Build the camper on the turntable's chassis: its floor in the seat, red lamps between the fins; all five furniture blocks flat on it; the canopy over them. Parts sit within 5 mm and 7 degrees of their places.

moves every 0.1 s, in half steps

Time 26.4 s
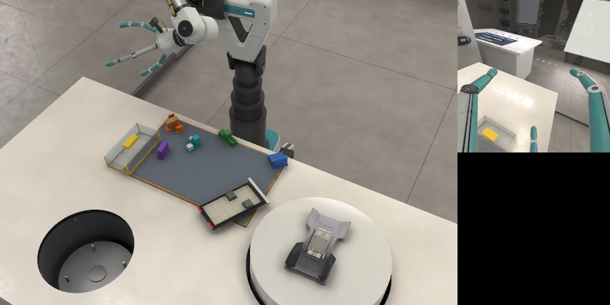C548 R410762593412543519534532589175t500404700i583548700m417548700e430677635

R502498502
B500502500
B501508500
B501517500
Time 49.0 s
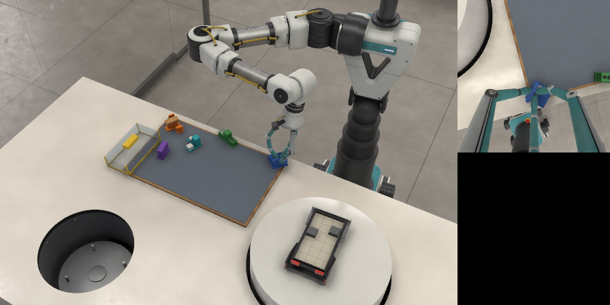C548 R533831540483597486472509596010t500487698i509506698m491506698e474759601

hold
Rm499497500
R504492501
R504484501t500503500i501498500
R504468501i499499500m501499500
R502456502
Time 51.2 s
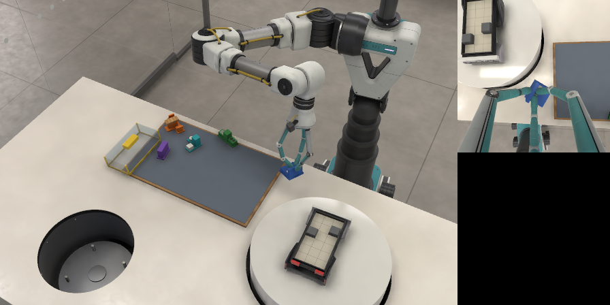C548 R542808509492595470447521582010t500488699i509507698m492506699e478751586

R538468379493468505500e533486424
R538470379495468507500
R538472379497468507500i498498499m502498499
R538472379499470508500
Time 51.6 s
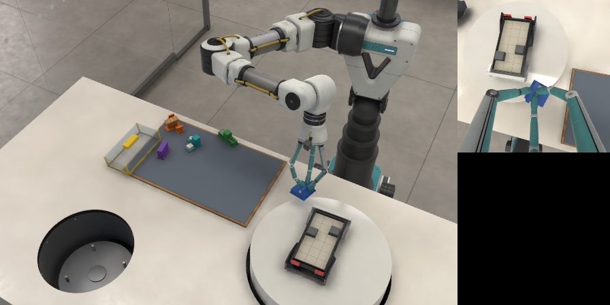C548 R548803490495594468432520571010t500487699i509506699m492506699e486748571

R540472376501470508500
R539472375505470509500
R539472375510470511500
R538474379514470512500
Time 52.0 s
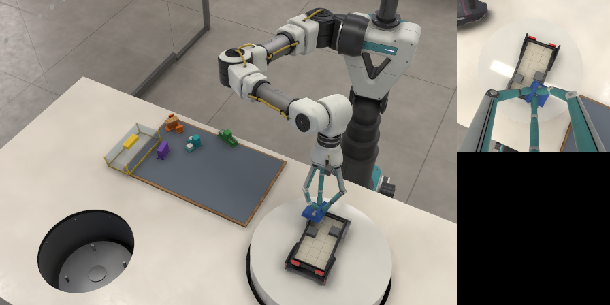C548 R555798464495596472418512556009t500488699i508506699m492506699e500745553

R537478385516472512500
R532490404516478510500
R525504427511484506500
R516518457507490505500
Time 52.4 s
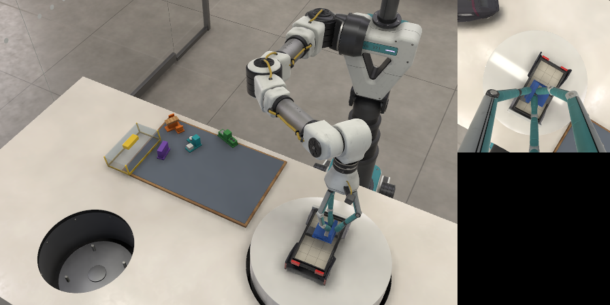C548 R560798448494598481411503545009t500488699i508506699m492506699e519742538

R507526481
R503522493
R500516500
R502506502498500500500
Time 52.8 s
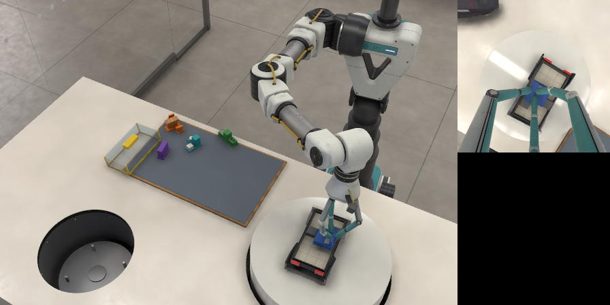C548 R560802446493598482410502543009t500488699i508506699m492506699e522744536

hold
hold
R502498502
Ri499496499m501497499
hold
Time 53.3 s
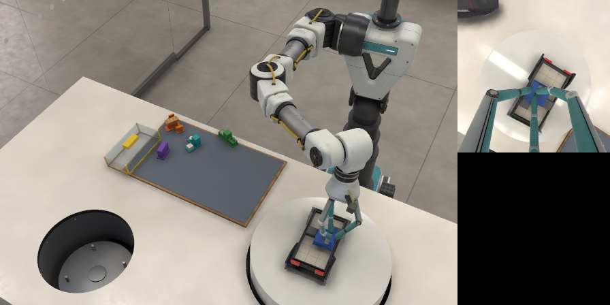C548 R560802446493598481410502543009t500488699i508506699m492506698e521744536

hold
R504500501
R505500503498500502500
R505502503497502505500
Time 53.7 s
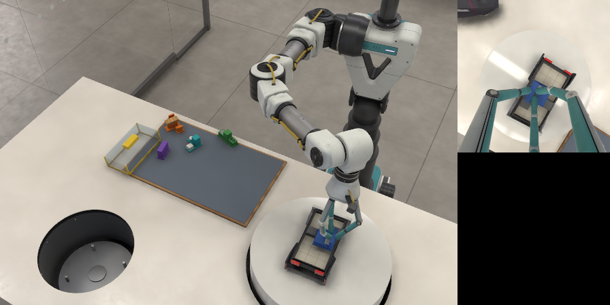C548 R561802446493598481410502544009t500488699i509506699m492506698e521745536

R505500503497502505500
R505504503
R503506504
R502510502
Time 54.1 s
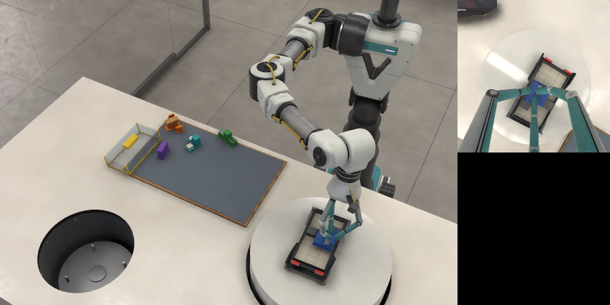C548 R561803446491598480410501544009t500488699i509506699m492506698e521745537

R502510502
R505508503
R505506503
R505504503
